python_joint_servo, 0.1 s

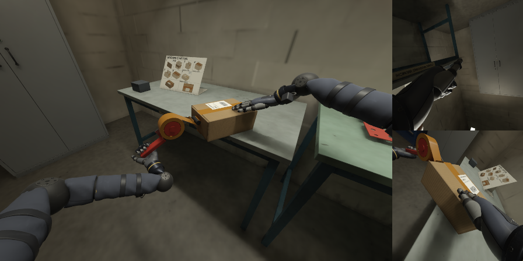R joints 114 53 -108 75 124 -55 -31, 643 -283 858, 9 8 -99, 69 71 12, 30, tips 55 104 75, 27 145 96, 4 154 101, -18 145 97, -40 121 88. L joints 70 29 -103 95 -25 -110 -45, 609 252 774, 38 63 68, -81 -14 58, 0, tips 65 -95 80, 22 -45 70, 5 -41 68, -11 -39 68, -29 -44 72. Torso joints 425. Base. Head -3 34. Camera 137 -3 1156, 83 -5 -56, -5 -100 0
right.servo_j([1.989, 0.919, -1.888, 1.312, 2.159, -0.965, -0.534])
right.gripper.move(0.030)
right.move_thumb(0.055, 0.104, 0.075)
right.move_index(0.027, 0.145, 0.096)
right.move_middle(0.004, 0.154, 0.101)
right.move_ring(-0.018, 0.145, 0.097)
right.move_little(-0.040, 0.121, 0.088)
left.servo_j([1.227, 0.513, -1.795, 1.658, -0.441, -1.925, -0.787])
left.gripper.move(0.000)
left.move_thumb(0.065, -0.095, 0.080)
left.move_index(0.022, -0.045, 0.070)
left.move_middle(0.005, -0.041, 0.068)
left.move_ring(-0.011, -0.039, 0.068)
left.move_little(-0.029, -0.044, 0.072)
torso.move(0.425)
base.move(0.000, 0.000, 0.000)
head.move(-0.054, 0.592)

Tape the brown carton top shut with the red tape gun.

right.servo_j([1.981, 0.890, -1.906, 1.279, 2.154, -1.010, -0.535])
right.gripper.move(0.016)
right.move_thumb(0.056, 0.104, 0.075)
right.move_index(0.027, 0.145, 0.095)
right.move_middle(0.006, 0.133, 0.120)
right.move_ring(-0.018, 0.145, 0.098)
right.move_little(-0.040, 0.122, 0.086)
left.servo_j([1.281, 0.533, -1.813, 1.705, -0.421, -1.932, -0.884])
left.move_thumb(0.064, -0.096, 0.079)
left.move_index(0.023, -0.045, 0.068)
left.move_middle(0.005, -0.042, 0.064)
left.move_ring(-0.011, -0.041, 0.065)
left.move_little(-0.029, -0.044, 0.070)
